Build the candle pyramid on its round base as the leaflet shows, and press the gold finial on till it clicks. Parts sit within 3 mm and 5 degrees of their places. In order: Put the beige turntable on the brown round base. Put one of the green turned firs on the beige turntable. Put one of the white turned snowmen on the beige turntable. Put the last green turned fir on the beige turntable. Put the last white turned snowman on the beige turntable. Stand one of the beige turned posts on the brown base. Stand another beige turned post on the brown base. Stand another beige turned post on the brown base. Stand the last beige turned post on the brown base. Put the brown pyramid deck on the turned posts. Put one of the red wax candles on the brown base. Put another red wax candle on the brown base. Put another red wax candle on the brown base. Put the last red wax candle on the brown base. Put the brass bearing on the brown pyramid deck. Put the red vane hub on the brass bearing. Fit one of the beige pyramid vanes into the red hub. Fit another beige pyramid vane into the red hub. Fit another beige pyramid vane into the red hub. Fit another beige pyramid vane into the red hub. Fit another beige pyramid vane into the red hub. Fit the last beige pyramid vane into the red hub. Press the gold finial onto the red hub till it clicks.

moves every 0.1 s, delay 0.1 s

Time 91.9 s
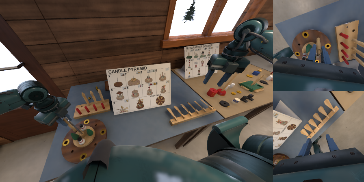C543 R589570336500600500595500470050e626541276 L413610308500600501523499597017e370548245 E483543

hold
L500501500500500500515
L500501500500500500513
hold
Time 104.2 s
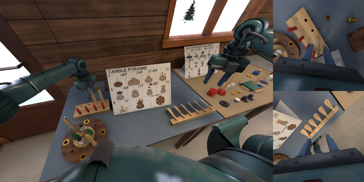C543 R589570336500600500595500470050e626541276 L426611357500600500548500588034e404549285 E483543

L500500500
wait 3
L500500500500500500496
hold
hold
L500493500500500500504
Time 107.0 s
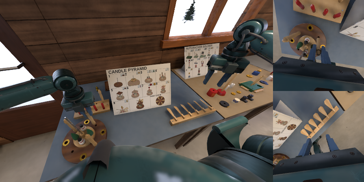C543 R589571336500600500595500470050e626541276 L439604315500600501596500529017e381547265 E483543

hold
L500503501
L500506501
L500507501
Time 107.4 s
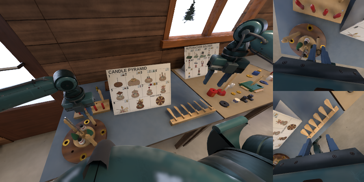C543 R589571336500600500595500470050e626541276 L439605315500600501596500529017e381547265 E483543

L500507501
L500506500
L500505500
L500504500
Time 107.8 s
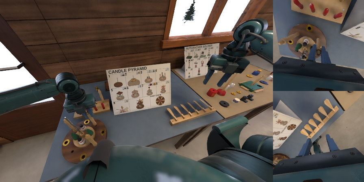C543 R589571336500600500595500470050e626541276 L439607315500600501596499529017e381548265 E483543

L500504500
L500505500
L500506500
L500506500
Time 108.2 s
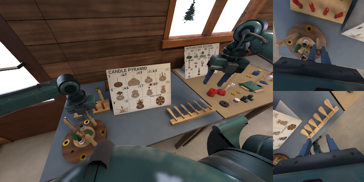C543 R589571336500600500595500470050e626541276 L439610315500600501596500529017e381549265 E483543

L500506500
hold
hold
hold
L500501500500500500515
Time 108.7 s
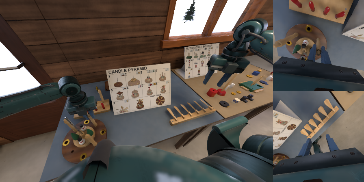C543 R589571336500600500595500470050e626541276 L439611315500600501596500529017e381550265 E483543

L500501500500500499513
hold
hold
hold
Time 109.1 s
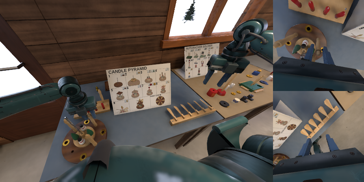C543 R589571336500600500595500470050e626541276 L439611315501600501596499529030e381550265 E483543

hold
hold
L500490500
L500480500
L501473502500499500500
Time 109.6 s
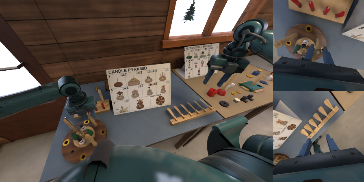C543 R589571336500600500595500470050e626541276 L439609315501600501596499529030e381549265 E483543

L503473506499496500504
L505477515497489500500
L506481524496482499500
L505485529495475497500e516490519
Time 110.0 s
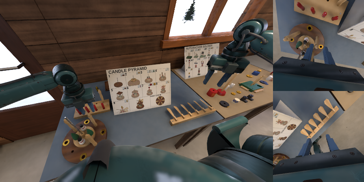C543 R589571336500600500595500470050e626541276 L440598320501600498592499540034e385545270 E483543

L502487529495470496500e514492515
L498489529494467496500
L496491528495466495500
L494494528496466494500
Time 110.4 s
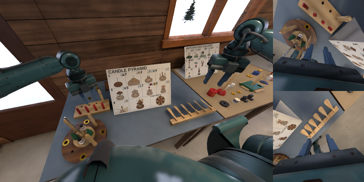C543 R589571336500600500595500470050e626541276 L440593332509599492566500575034e390543276 E483543

L493494528497466493500
L491496529497466493500
L490497530498466493500
L490499531499467493500e505500504
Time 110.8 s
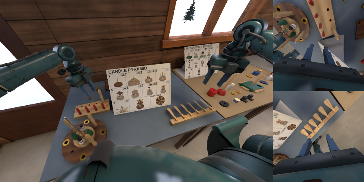C543 R589571336500600500595500470050e626541276 L437591344523597495521500598034e393544278 E483543

L490501532500468493500
L493508531501473494500
L497515526502480496500
L501518517501488498500
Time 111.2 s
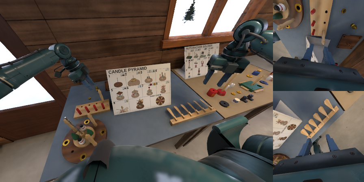C543 R589571336500600500595500470050e626541276 L434593357532595506478501598034e397546281 E483543

L504516507
L503511502501499500500
hold
hold
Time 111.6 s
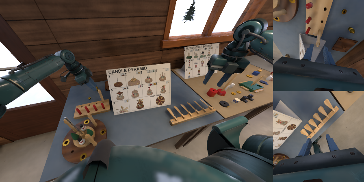C543 R589571336500600500595500470050e626541276 L435599360532594510471500596034e398548281 E483543

hold
L503504500
L505508499
L506512499
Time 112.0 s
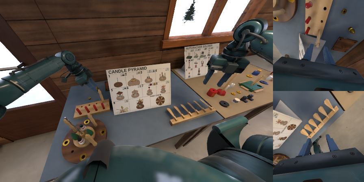C543 R589571336500600500595500470050e626541276 L436600360532594510471500596034e398549281 E483543

L505515500
L507519502
L507522503
L506519502
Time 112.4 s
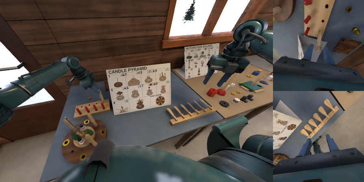C543 R589571336500600500595500470050e626541276 L439608360532594510471500596034e400553282 E483543

L505513501
L503507501
hold
hold
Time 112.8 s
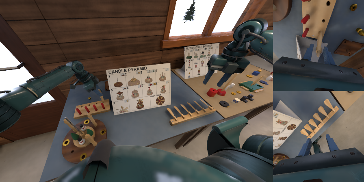C543 R589571336500600500595500470050e626541276 L440611361532594510471500596034e401555283 E483543

L500500500500500500481
hold
hold
hold
hold
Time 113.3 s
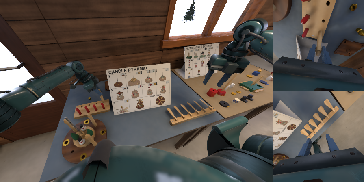C543 R589571336500600500595500470050e626541276 L440612361532594510471500596018e401555283 E483543

hold
L500500500500500500496
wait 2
L499494500500500500504e498493500
L500486500
L500479499
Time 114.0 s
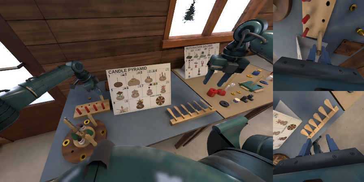C543 R589571336500600500595500470050e626541276 L440609361532594510471500596017e401553283 E483543

L500475497
L497466489500501500500
L495458479500502500500
L490460464500503500500
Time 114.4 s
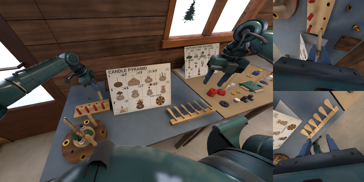C543 R589571336500600500595500470050e626541276 L439595356532594510472499596017e395547280 E483543

L487468452499504500500e463488467
L485479445499504499500e462492461
L485485441499505499500e464493457
L485488439499505500500
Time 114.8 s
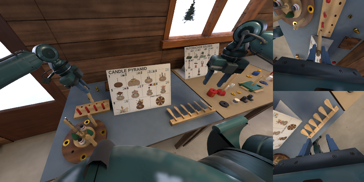C543 R589571336500600500595500470050e626541276 L433585335533594509478499597017e380543264 E483543

L485488439499505500500
L485488440499506500500
L484489440498506499500
L484489440498506499500
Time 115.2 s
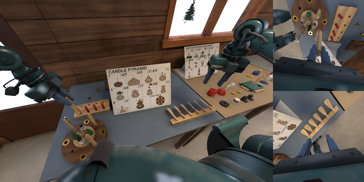C543 R589570336500600500595500470050e626541276 L426579310533594506485499599017e369542243 E483543

L485490440499505500500
L486493441500505500500
L487500445499505500500
L492514456499504499500
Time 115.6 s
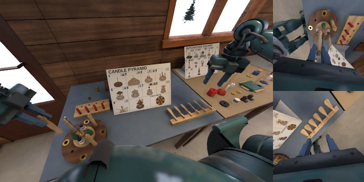C543 R589570336500600500595500470050e626541276 L419576286533594504491499600017e365541219 E483543

L497528471499503499500
L503541489499503500500
L507547503499503500500
L508542509500502500500e499506513
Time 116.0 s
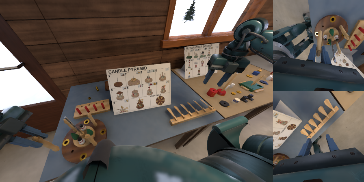C543 R589570336500600500595500470050e626541276 L420592279534594501496500600017e365543212 E483543

L505531509
L503521505
L501515501
L500509500
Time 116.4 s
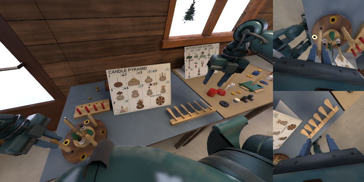C543 R589571336500600500595500470050e626541276 L422603282534594501497500600017e365545216 E483543

hold
hold
hold
L500502500
L500505501
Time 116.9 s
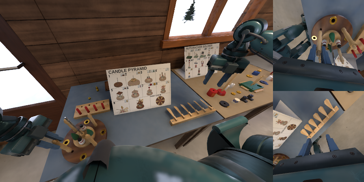C543 R589571336500600500595500470050e626541276 L422604282534594501497500600017e365546216 E483543

L500508501500500501500
L499508501501500501500
L500506500
L500504500
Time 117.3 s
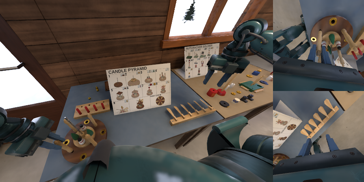C543 R589571336500600500595500470050e626541276 L422607282533594502497499600017e365546216 E483543

L500504500
L500504500
L500505500
L500506500
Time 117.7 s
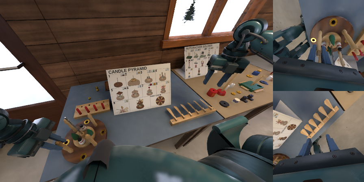C543 R589571336500600500595500470050e626541276 L422609282533594502497499600017e365547216 E483543

L500506500
L500505500
L500503500
hold
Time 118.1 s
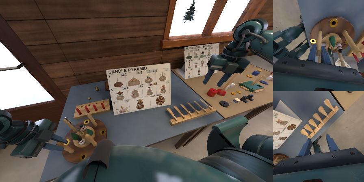C543 R589571336500600500595500470050e626541276 L422611282533594502497499600017e365547216 E483543

hold
L500501500500500500515
L500501500500500500513
hold
L500500500
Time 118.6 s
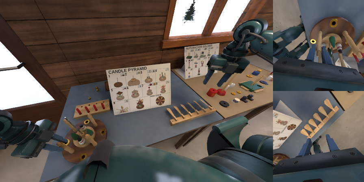C543 R589571336500600500595500470050e626541276 L422611282533594502497499600030e365547216 E483543

hold
hold
hold
L496489500
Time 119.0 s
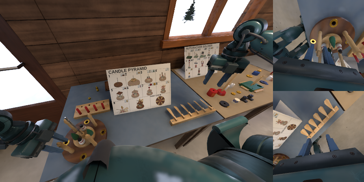C543 R589571336500600500595500470050e626541276 L422611282533594502497499600030e365547216 E483543

L492478499500500500505
L488469500500500501500
L484466503499500503500
L475466512499500510500
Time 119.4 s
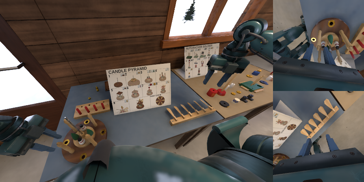C543 R589571336500600500595500470050e626541276 L417599282531595502497499600035e365545214 E483543

L467469521499501517500
L464475527499500519500
L466481527498500518500
L472487522499500513500e501493523
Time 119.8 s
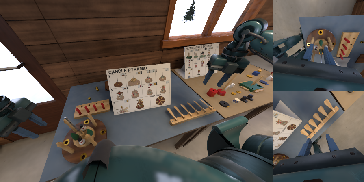C543 R589571336500600500595500470050e626541276 L403588292507600500497500600035e365543225 E483543

L481491516500500508500
L490495508
hold
hold
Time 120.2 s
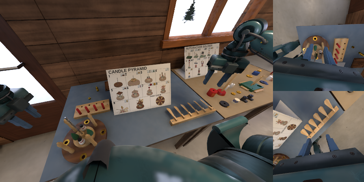C543 R589571336500600500595500470050e626541276 L398586296500600500497500600035e365541228 E483543

hold
B500500497
B500501488
B501501475
B502502462
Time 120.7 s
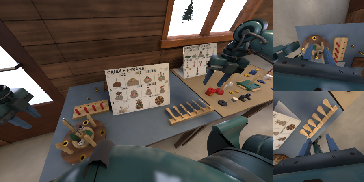C543 R589571336500600500595500470050e626541276 L398586296500600500497500600035e366541228 E483543

B503503450
B503504439
B503505431
B503505426
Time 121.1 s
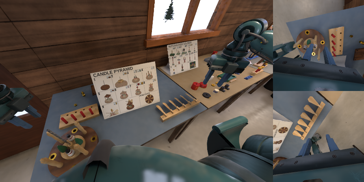C543 R589571336500600500595500470050e626541276 L398586296500600500497500600035e366541228 E483543

B503505423
B504505422
B504505425
R500500500 B504504428
